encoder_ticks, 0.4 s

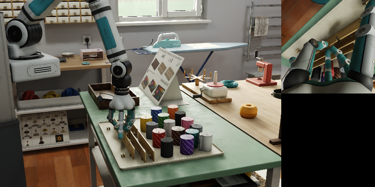R joints 54 41 120 0 19 -35, 316 -347 865, 0 0 -100, 94 -33 0, 12, tips 0 -14 146, 110 -35 132, 8 11 146, -8 11 147, -110 -36 132. Torso joints 780. Base. Camera -382 -1441 1396, 56 78 -28, 81 -59 -1
2658,2518,3409,2051,2266,1652,12,0,-14,146,110,-35,132,8,11,146,-8,11,147,-110,-36,132,780,0,0,2048

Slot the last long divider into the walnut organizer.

2658,2537,3404,2052,2252,1652,12,0,-14,146,114,-36,128,8,12,146,-8,12,147,-113,-37,129,780,0,0,2048
